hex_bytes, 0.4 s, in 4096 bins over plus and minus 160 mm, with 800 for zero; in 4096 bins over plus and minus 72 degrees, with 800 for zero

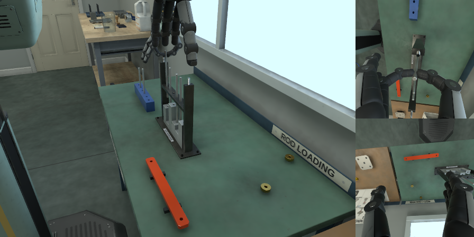R -3 129 515, 0 100 0, -36 0 93, 126, tips 0 -75 145, 23 74 147, 0 74 147, -23 74 147. L -49 278 955, -6 100 -3, 93 7 36, 2, tips 0 12 129, 23 -79 145, 0 -8 131, -23 -82 144. Base. Camera 570, 0 49 87, 100 1 0

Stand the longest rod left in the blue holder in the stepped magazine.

7FD7FE8028008008000008008008008008008008008008008008008007FA81797E800800800FFF800800800800800800800800800800800800800800800
